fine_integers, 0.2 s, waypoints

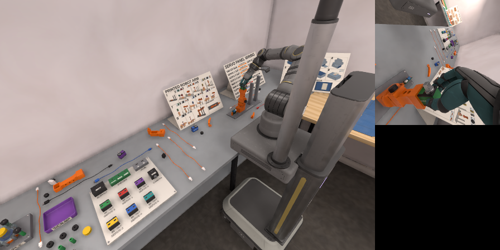R 426 -246 216, 33 0 -94, 1 100 1, 19, tips 13 22 105, 20 54 105, 5 54 105. Base. Camera -232 697 785, 65 -43 -62, -62 -78 -11
42556,-24643,21600,86,28004,59,1922,1286,2180,10464,1995,5355,10538,494,5370,10487,0,0,0

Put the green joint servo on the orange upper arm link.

42621,-24677,20984,306,28043,124,451,1502,4309,9781,1823,4246,10165,460,4478,10130,2,-21,0
